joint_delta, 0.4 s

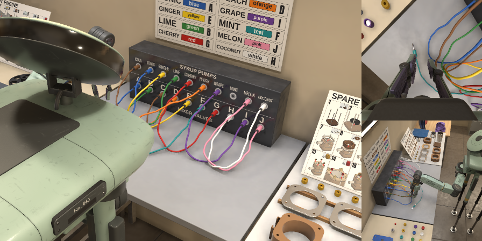R joints -84 103 73 87 -92 -100 -54, 677 378 153, 14 17 -97, 76 -65 0, 28. Torso joints 619. Base. Camera -378 -583 923, 73 43 -52, 53 -85 4

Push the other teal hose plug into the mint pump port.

R470455546525544533436500 B500500500
